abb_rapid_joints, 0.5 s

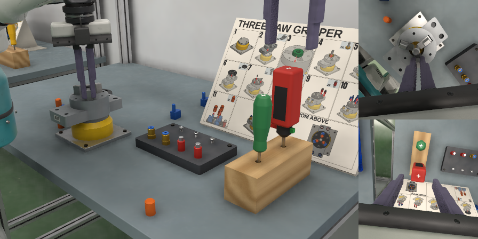R joints 110 35 -93 52 98 -107 3, 577 -335 278, 0 0 -100, -25 97 0, 70. L joints 88 24 -83 122 92 -96 -8, 321 54 126, 0 1 -100, 96 -27 0, 9. Torso joints 384. Base. Camera 53 -853 414, 46 81 -37, 86 -50 -3
T_ROB_R: MoveAbsJ [109.8,35.2,-92.6,52.4,97.5,-107.1,3.4], vmax, fine, tool0;
T_ROB_R: g_MoveTo 70.2;
T_ROB_L: MoveAbsJ [88.5,24.3,-83.3,122.1,92.0,-96.3,-7.9], vmax, fine, tool0;
T_ROB_L: g_MoveTo 9.3;
Set_torso [384.0];
Set_base [0.0,0.0,0.0];

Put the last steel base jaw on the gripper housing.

T_ROB_L: MoveAbsJ [88.3,24.5,-83.3,122.1,91.8,-96.1,-8.0], vmax, fine, tool0;
T_ROB_L: g_MoveTo 24.3;
Set_base [-0.1,0.0,0.0];
